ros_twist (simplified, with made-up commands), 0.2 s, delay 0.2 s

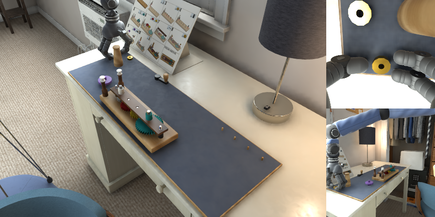R 727 201 12, 0 0 -100, -97 -23 0, 34, tips 0 -29 158, 15 27 160, -15 27 160. Base. Camera 402 -949 701, 33 67 -66, 89 -45 -1

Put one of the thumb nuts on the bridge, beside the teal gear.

twist: {linear: {x: 0.000, y: 0.000, z: 0.000}, angular: {x: 0.00, y: 0.00, z: 0.00}}
gripper: {position: 0.024}
thumb: {thumb_x: 0.000, thumb_y: 0.005, thumb_z: 0.001}
index: {index_x: 0.000, index_y: -0.006, index_z: 0.002}
middle: {middle_x: 0.000, middle_y: 0.000, middle_z: 0.000}
cmd_vel: {linear: {x: 0.000, y: 0.000}, angular: {z: 0.00}}
